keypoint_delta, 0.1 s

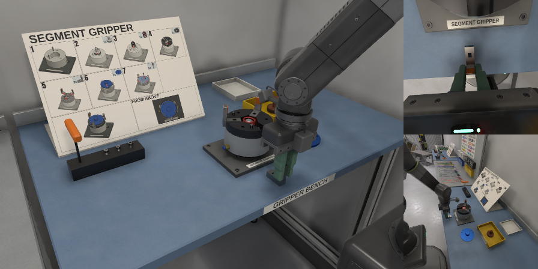R 179 425 562, 0 100 -1, 84 0 55, 17. Base. Camera 459, 1 51 86, 100 -1 0

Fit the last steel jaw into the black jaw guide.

R500494500513500508486500490 B500500500
